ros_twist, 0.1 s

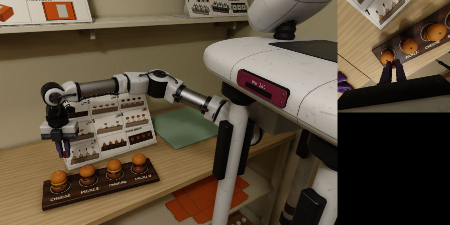R 452 599 155, -1 0 -100, -26 -97 0, 12. Base. Camera -354 518 673, 84 -32 -43, -35 -94 2

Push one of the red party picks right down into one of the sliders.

twist: {linear: {x: -0.030, y: 0.077, z: -0.049}, angular: {x: 0.00, y: 0.00, z: 0.00}}
gripper: {position: 0.009}
cmd_vel: {linear: {x: 0.000, y: 0.000}, angular: {z: 0.00}}
